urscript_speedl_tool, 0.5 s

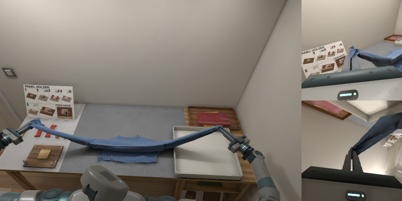R 482 1035 781, -49 14 86, -87 0 -49, 6. L -763 1037 825, 52 14 84, 85 0 -53, 3. Base. Camera 1349, 1 70 71, 100 -2 0

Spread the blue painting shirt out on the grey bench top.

speedl(in_tool([0.000, 0.000, 0.000, 0.00, 0.00, 0.00]), a=5) # right
rq_move(243) # right
speedl(in_tool([0.000, 0.000, 0.000, 0.00, 0.00, 0.00]), a=5) # left
rq_move(252) # left
set_base([0.000, 0.000, 0.000])
